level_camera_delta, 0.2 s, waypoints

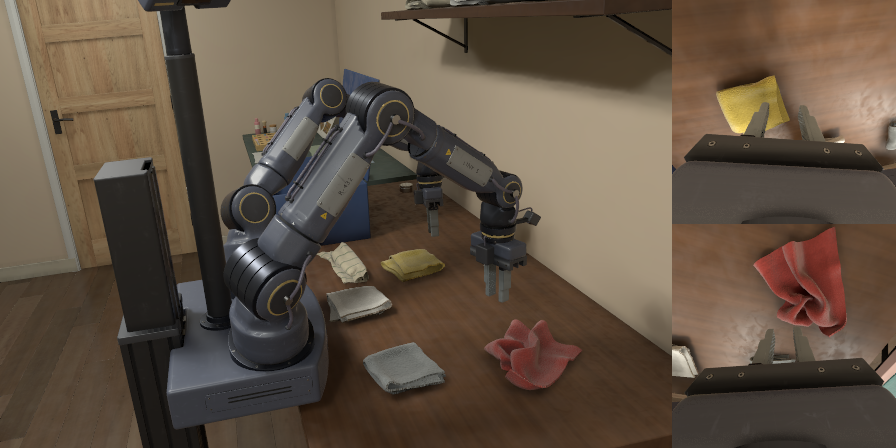R 287 568 1110, 0 100 0, 50 0 -86, 26. L 221 580 1530, 2 99 -15, 0 -15 -99, 42. Base. Camera 711, -3 33 94, 100 8 0

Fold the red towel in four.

R498504508500525500500 L520500460505514500503 B500500500
